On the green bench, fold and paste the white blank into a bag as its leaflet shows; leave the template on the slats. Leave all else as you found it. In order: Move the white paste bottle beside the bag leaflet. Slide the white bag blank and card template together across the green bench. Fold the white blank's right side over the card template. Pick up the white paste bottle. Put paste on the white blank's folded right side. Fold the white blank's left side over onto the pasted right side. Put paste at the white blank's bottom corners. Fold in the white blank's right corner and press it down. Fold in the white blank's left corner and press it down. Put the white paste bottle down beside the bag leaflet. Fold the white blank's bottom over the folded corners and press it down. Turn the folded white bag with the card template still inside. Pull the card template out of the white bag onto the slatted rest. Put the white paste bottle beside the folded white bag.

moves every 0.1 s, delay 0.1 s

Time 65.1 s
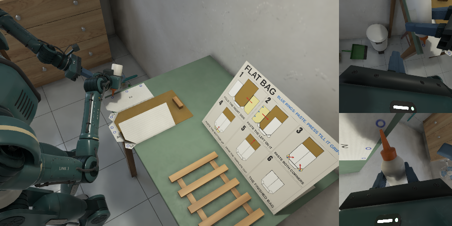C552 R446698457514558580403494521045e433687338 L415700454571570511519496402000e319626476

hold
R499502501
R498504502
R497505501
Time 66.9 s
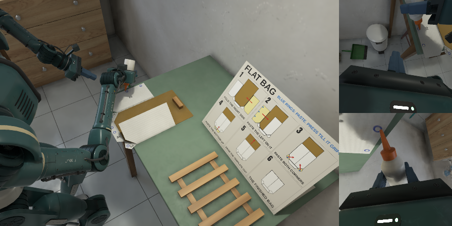C552 R460698466513558581402494520045e442679345 L415700454571570511519496402000e319626476

R500504500
R501502500
R506496503
R513490507
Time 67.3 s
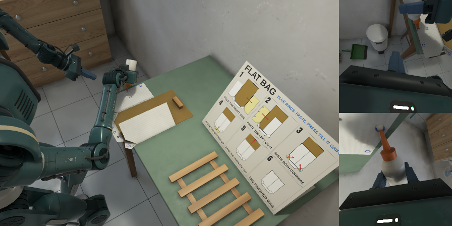C552 R460699466513558580402494521045e442679345 L415700454571570511519496402000e319626476

R524489516
R533495521
R530502518
R520505511
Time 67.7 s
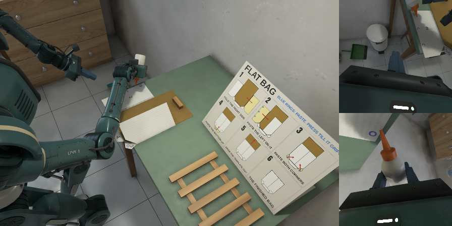C552 R471697473513558581402494520045e446673351 L415700454571570511519496402000e319626476

R509507505
R502507502
R500505501
R500503500
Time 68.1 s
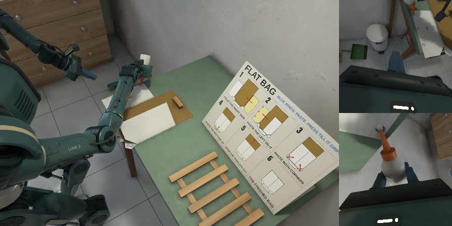C552 R475699475513557581402494520045e447669355 L415700454571570511519496402000e319626476

hold
hold
hold
R500483498500500499500
R501466494500498497500
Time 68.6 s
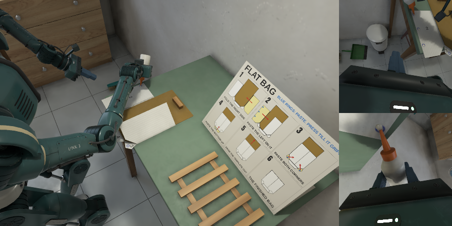C552 R475699475513558580402494520045e447669355 L415700454571570511519496402000e319626476

R508462480498492490500
R515473464496486483500 L500500497
R520480453494480478500 L503502487
R521483447493477474500e545489448 L505504475500501500500
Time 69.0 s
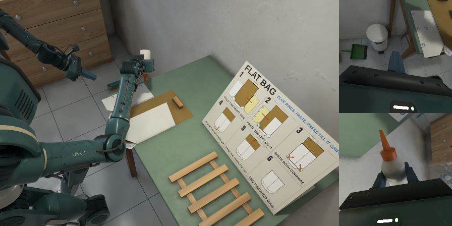C552 R479685465513559580401512506045e456669347 L415700453571570511519496402000e319626476

R522485444493476472500e543483445 L506505470500502500500
R522489443493476472500e537480443 L506505469500502500500
R522494442493476472500 L507505468500502501500
R521500441493475472500 L507504468500502500500
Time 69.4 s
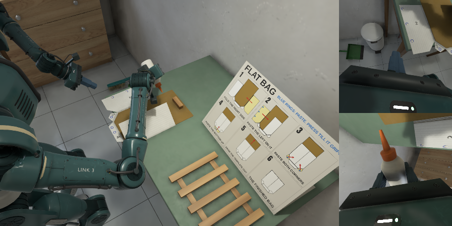C552 R487679441510563577418549471045e473663324 L418702440571570509517496401000e325633477

R519507441493474472500 L507504469500502500500
R518512441494473472500 L506505469500502500500
R516515443495474473500 L506506469500502500500
R515516448495477475500 L506506471500502500500
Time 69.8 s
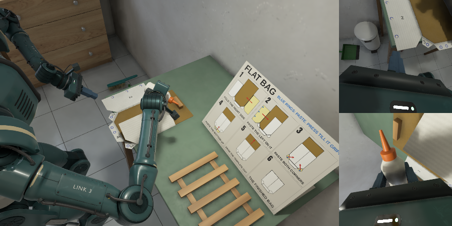C552 R495683414508566574466572439045e480652294 L421704425571570507513496401000e336647476

R511523461496483481500 L504503483
R507530476498489488500 L501501494
R503535489499495495500
R502535497
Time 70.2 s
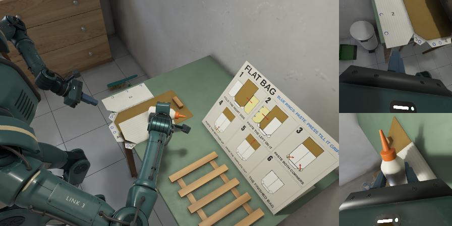C552 R497695402508568573492574433045e478651285 L422705421571570506512497401000e339652475

R500527500
R500516500
R500507499
hold
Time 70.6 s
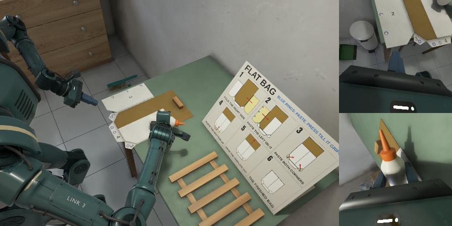C552 R497702402508568573492574433045e477654286 L422705420571570506512496401000e339651475

hold
R500503500499500500500
hold
hold
L503512500
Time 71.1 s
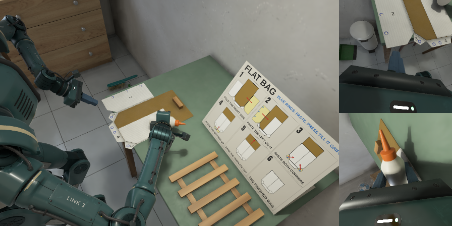C552 R497702402508568573492573433045e477654286 L422705421571570506512496401000e339651475

R500502499 L506522500
L510522503
L513515506
L514506506
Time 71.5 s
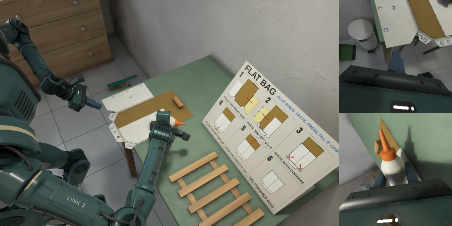C552 R497702402508568573492574433045e477654286 L425712421571570506512496401000e341655474

L513497504
L509485501
L505475498
L507467495
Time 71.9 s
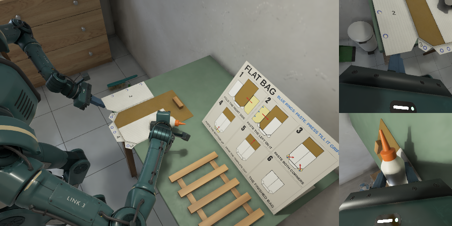C552 R497702402508568573492574433045e477654286 L429709423571570506512496401000e344655474

L513464491
L518466484500501500500
L522471479500501501500e541505497
L525479474499500503500
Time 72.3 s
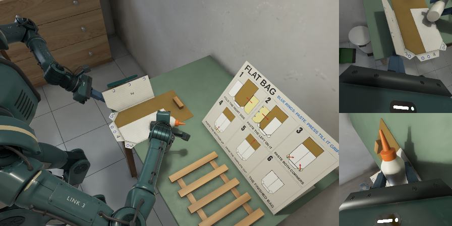C552 R497702402508568573492574433045e477654286 L436693416571570506511496401000e356654475

L527488471499499506500
L528499471499500509500
L529508474499500511500
L527518477499500511500
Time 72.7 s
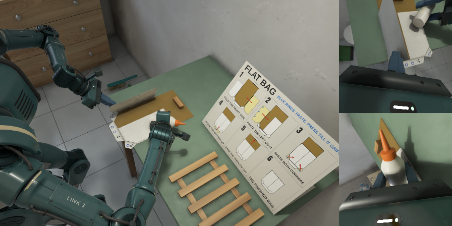C552 R497702402508568573492574433045e477654286 L447691405563577505512496401000e374658470

L524524481498500510500
L519523486499500507500
L514517490499500504500
L509512491499500502500
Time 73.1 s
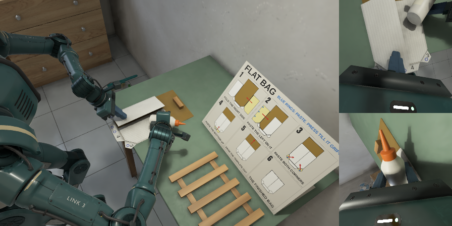C552 R497702402508568573492574433045e477654286 L456700398553585504513497401000e388661460

L507510491
L507510491500500501500
L507510491
L505506495500500501500
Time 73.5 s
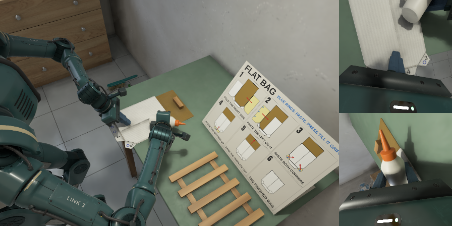C552 R497702402508568573493574433045e477654286 L460705394551586504513497401000e392663455

L502503498
L501503499
hold
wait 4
R499502500
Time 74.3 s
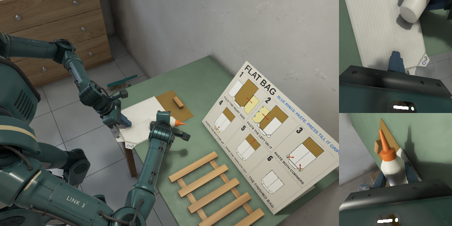C552 R498702402508568573493574433045e477654286 L460705393551586504513497401000e393663455

hold
L501502500
hold
R499502501
hold
hold
R499501500
hold
L500502500
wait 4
R499500500 L500501501
hold
hold
hold
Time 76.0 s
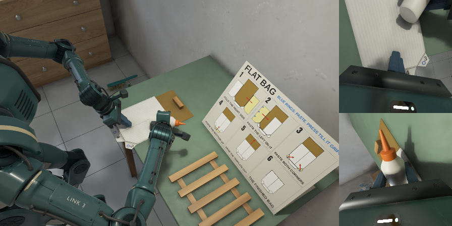C552 R497702402508568573493573432045e477654286 L460705393551586504513496401000e393663455

hold
R499500501
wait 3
L500500501
hold
hold
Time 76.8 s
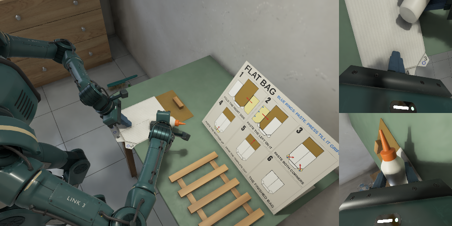C552 R497702402508568573492573432045e477654286 L460704393551586504513496401000e393663455

hold
R500499500
L500500500
hold
R501499500
hold
L500500499
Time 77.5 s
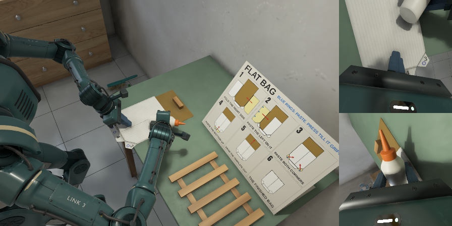C552 R497702402508568573492573432045e477654286 L460704394551586504513496401000e393663455

hold
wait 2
R499499500 L500499500
hold
hold
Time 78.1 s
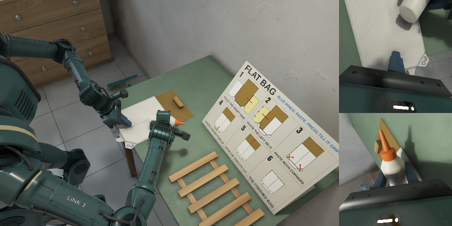C552 R497702402508568573492573432045e477654286 L460704393551586504513496401000e393663455

hold
R500497500 L500498501
R500485500 L499489502
R499471500501501501500 L497480505
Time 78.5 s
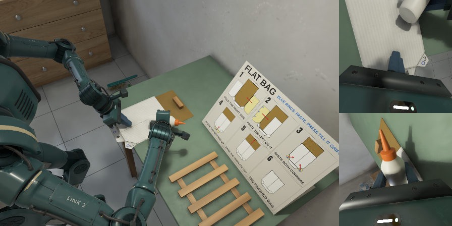C552 R497701402508568573492573432045e477654286 L460703394551586504513496401000e393663455

R495468500501505506500 L490483516500500498500
R489472499502511512500 L481491528501500495500
R482477498504519520500 L473498539501499494500
R476481497506525527500 L470501543501498493500
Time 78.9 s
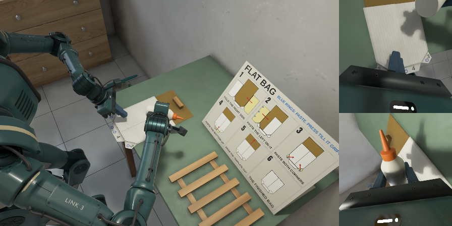C552 R494688402508567574476573436045e478650283 L455698402555584504513496401000e388660461

R474486495507528531500 L469503546501498493500
R474489495507529533500 L468504547501499493500
R473494495507529534500 L468504548501499493500
R472500495508529534500 L468503548501499493500
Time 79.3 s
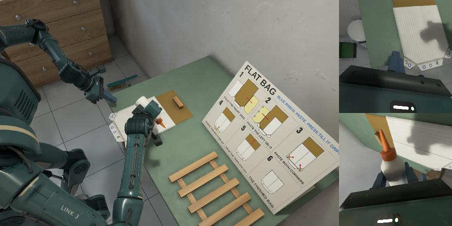C552 R484683400510564577424555464045e473655279 L441699422563577506515496401000e363654474

R472507495508529534500 L468502549502499493500
R473511495508528533500 L471501546502499493500
R476517496508525530500 L482501529501499495500
R481523497507521525500 L493501510
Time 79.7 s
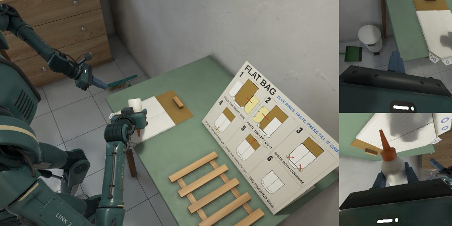C552 R473687397512559580401512506045e462668277 L428700442570571509516497401000e336641479

R489526498504513515500
R496524499 L501500500
R499515500
hold
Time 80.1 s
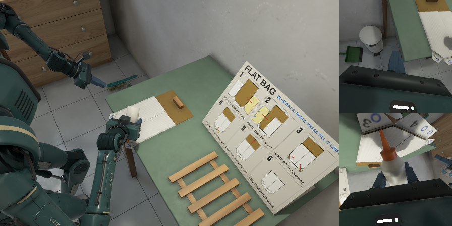C552 R469697396514558581403494522045e450677276 L428700442571570509516496401000e332639478

L500500500
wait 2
R501502499
R502505499
R501506499
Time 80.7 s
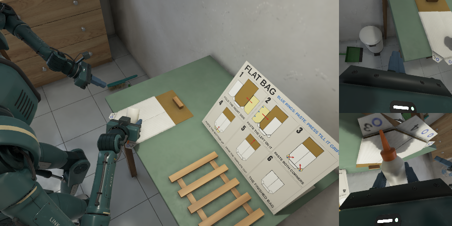C552 R470698396514558581402494521045e450677276 L428700442571570509516496401000e333639478

R500505500
hold
R499501501
R496494505
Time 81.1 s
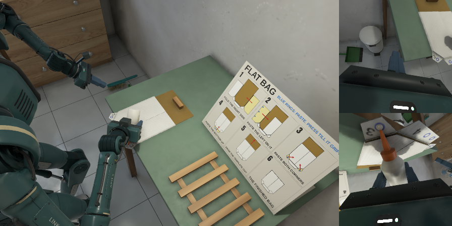C552 R470699396514558580402494521045e450677276 L428700442571570509516496401000e333639478

R492487513501500500500
R485489526
R478496536
R474499542
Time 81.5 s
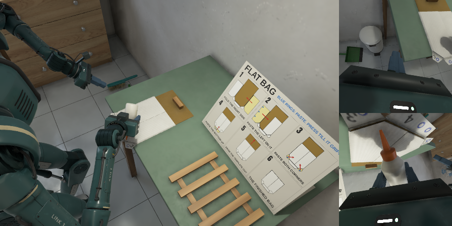C552 R466696402514557581402494521045e449681282 L428700442571570509516497401000e333639478

R472498543
R472498542
R474500540
R480504530
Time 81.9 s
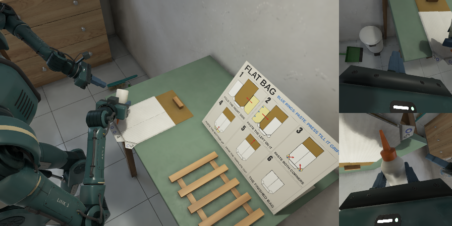C552 R454696422514557581402494521045e441690307 L428700442571570509516497401000e333639478

R487507519
R494509509
R498509502
hold
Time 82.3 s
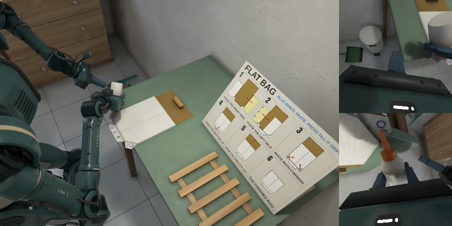C552 R449698430514557581402494521045e438691312 L428700442571570509516496401000e333639478

R500502499
hold
hold
hold
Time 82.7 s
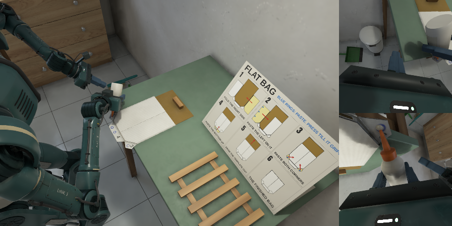C552 R449699430514558580402494521045e438691312 L428700442571570509516496401000e333639478

R500484499
R502467497500498498500
R513463492498492491500
R525473485495486483500
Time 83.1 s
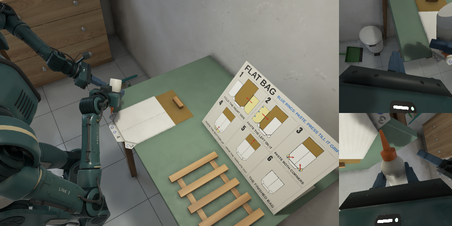C552 R450691429514557581402497519045e440690313 L428700442571570509516496401000e333639478

R536482478494480476500
R543488474493475471500
R545491473492474469500
R545495474492474469500 L501500496
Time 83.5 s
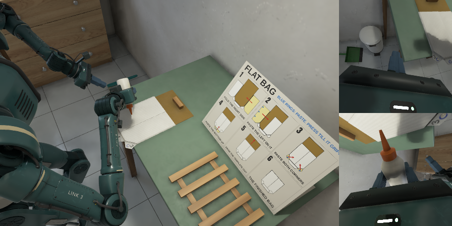C552 R465683420511561579407534487045e461678304 L428700442571570509516496401000e333639478

R544501475492473469500 L505501477500497500500
R544507475493472469500 L509502456500495500500
R542513475494472469500 L510502445500494500500
R540517476494472470500 L510502444500494500500
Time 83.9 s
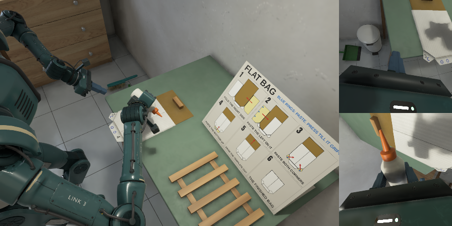C552 R483684409509565575443565450045e475658290 L431701430570570513521496402000e340647477

R535520480494475473500 L510503445500494500500
R530523484495480477500 L512505447500494500500
R518528491497488486500 L513505447500493500500
R507530496499495494500 L515504446500493500500
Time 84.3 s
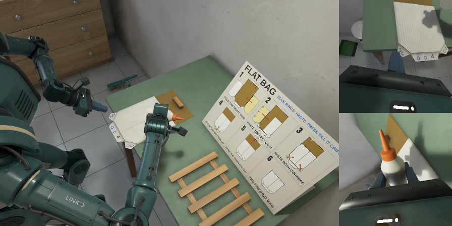C552 R496693402509568573489573433045e479648284 L435702407569570519530496405000e360668465

R501525498 L519503447500492500500
R500515499 L523504448500492500500
R500506500 L526504450500491500500
L528505452499491500500
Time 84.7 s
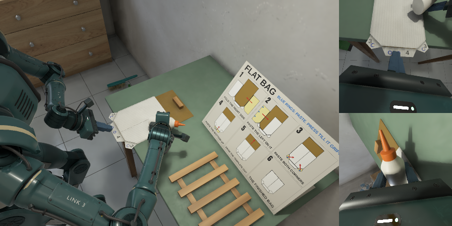C552 R497702401509568573492574433045e478651284 L444704384566570527541497409000e379682442

R500501499 L527504455499492500500
L524504459500493500500
L518504467500495500500
L512504477
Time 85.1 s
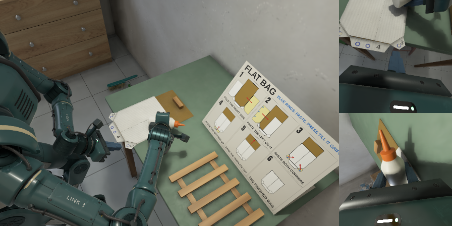C552 R497702401509568573492574433045e478651284 L456706364562570536552497415000e393684413

L506503488
L503501496
hold
hold
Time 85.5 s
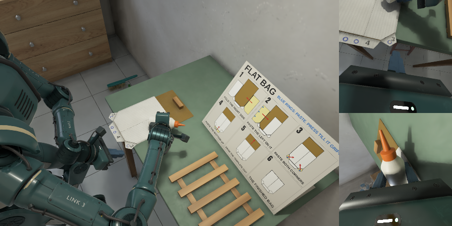C552 R497702401509568573492574433045e478651284 L458707361562570535552497415000e394684410

hold
L502510506
L505519511
L506518515
L505508516
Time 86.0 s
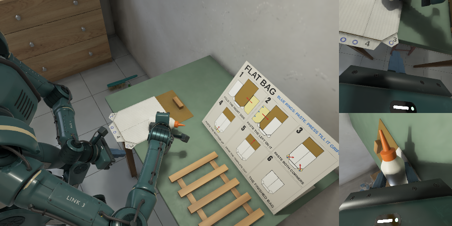C552 R497702401509568573492574433045e478651284 L459712364562570535552497415000e392684414

L502492511
L500480505
L500478504
L502483508
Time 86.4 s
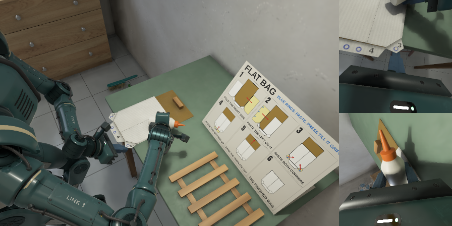C552 R497702401509568573492574433045e478651284 L460709368562570535552496415000e393684416

L503488513
L505492516
L509495518
L512498517
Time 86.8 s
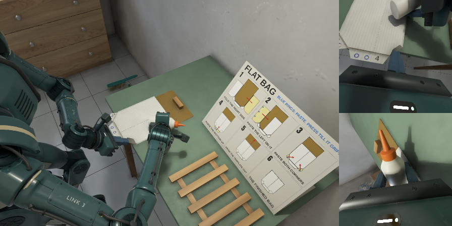C552 R497702401509568573492574433045e478651284 L461703373562570535552496415000e394682420

L509504512
R500498500 L504509505
R500487500 L501507501
R498475499 L500501500
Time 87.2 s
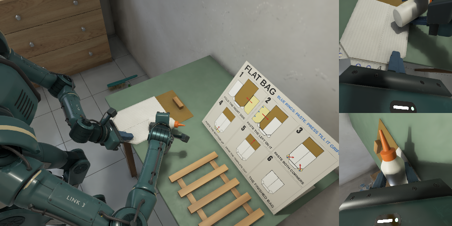C552 R497702401509568573492573433045e478651284 L465704378562570535552496415000e394681423

R486476493500499500500 L500490500
R473486485 L498480502500501500500
R465495482 L489481510500507500500
R464499484 L479490519500513501500
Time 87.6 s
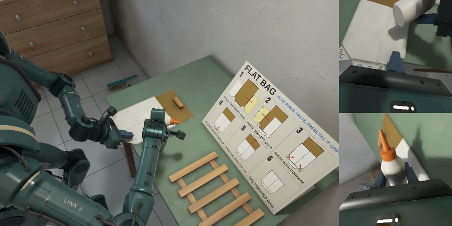C552 R491695398508568573492573432045e477648279 L464701378562570535552496414000e395681424

R464501485 L474496523499515501500
R464501484 L475498522499515501500
R463500483 L477500520500515501500
R465502484 L478503518500516502500
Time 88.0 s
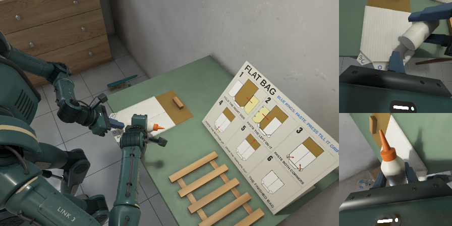C552 R476694390508568573492573432045e473649271 L454697387567571521533496406000e385679441

R478509490 L478505517500517503500
R492516498 L478506517500517503500
R500516503 L479507516500517503500
R501511504 L480508514499516503500
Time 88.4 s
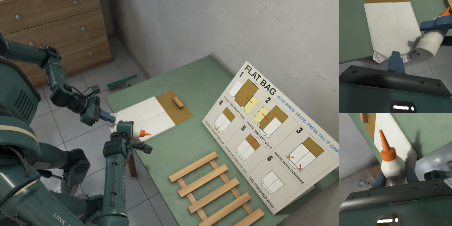C552 R466698386508568573492573432045e469651267 L444699395568573504509497400000e372673458

R500508504 L481508514499515502500
R500507503 L481509516500515502500
R500504502 L482512518500513501500
L486515518500510501500
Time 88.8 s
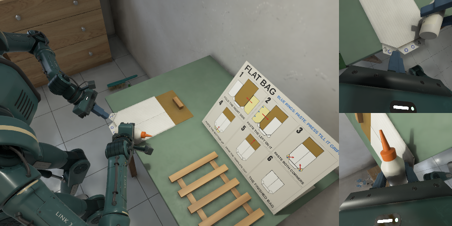C552 R466702388508568573492573432045e469653269 L434703403564576487484497401000e355659472

L497520511500506500500
L508522503500502500500
L515516497
L516507495
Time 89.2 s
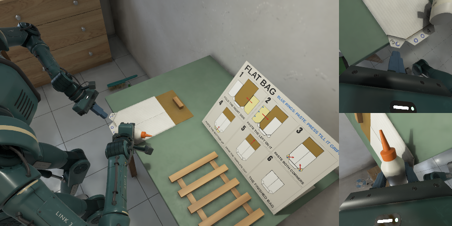C552 R466702388508568573492573432045e469654269 L433710407563576482477496403000e353658473

L510492497
L504480499
L505478499
L509483498500500501500
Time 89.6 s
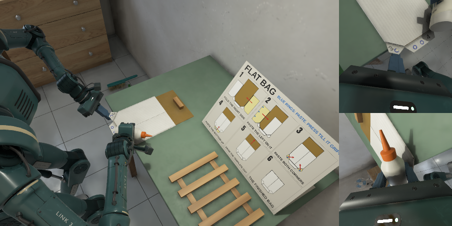C552 R466702388508568573492573432045e469654269 L438708406563576482477496403000e357659472

L513488497501500504500
L517492496501500507500e527501495
L520497496502500509500e533501493
L521501496503500510500
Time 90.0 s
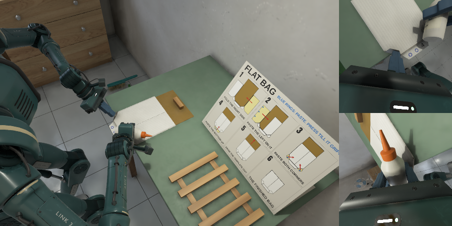C552 R466702388508568573492573432045e469654269 L444702404557580483477496403000e369658471

L516505497502500509500
L508507498501500506500
L503506500501500503500
hold
